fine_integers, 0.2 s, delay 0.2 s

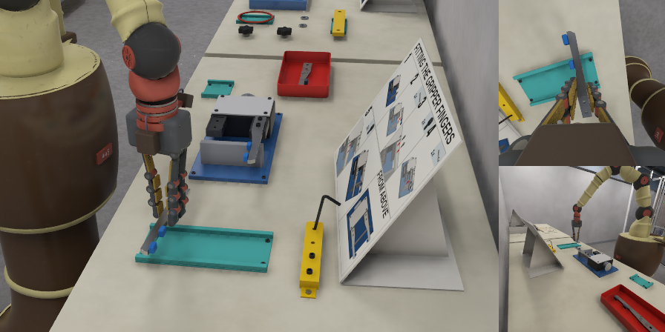R 513 -283 72, 0 0 -100, -100 2 0, 21. Base. Camera 984 -1097 691, -32 80 -50, 93 36 -1
51281,-28301,7153,-21955,22383,10,2112,0,0,0

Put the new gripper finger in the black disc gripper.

49829,-21367,11307,-22157,22307,9,1515,-1,7,2
